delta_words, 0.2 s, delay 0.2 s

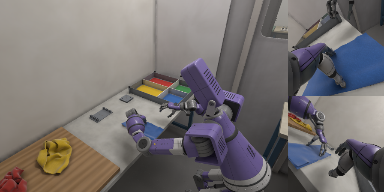R 147 870 1142, -59 80 13, -78 -61 17, 66, tips 15 7 124, 21 87 125, 4 87 125, -13 88 121. L -38 945 1075, 1 100 2, -48 2 -88, 96, tips 15 12 123, 21 -104 125, 4 -107 125, -13 -107 122. Base. Camera 1760, -1 52 85, 100 2 0

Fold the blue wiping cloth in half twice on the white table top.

R right 0 open 1t500500500i500500500m500500500r500500500 L right 6 down 3 near 5 cw 1 close 1t500500500i500498499m501501500 B500500500
